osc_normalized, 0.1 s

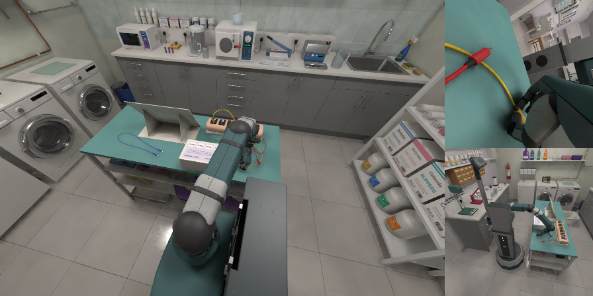R -8 -481 -2, 38 13 -92, -33 95 0, 1, tips 18 34 106, 19 57 107, 7 43 73. Base. Head -76 49. Camera -41 97 818, 16 -64 -75, -97 -25 0

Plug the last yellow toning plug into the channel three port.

[0.000, -0.001, 0.011, 0.000, 0.000, 0.000, 0.99, -0.004, -0.015, 0.003, -0.006, 0.012, 0.005, 0.000, 0.001, -0.011, 0.000, 0.000, 0.000, 0.000, 0.000]
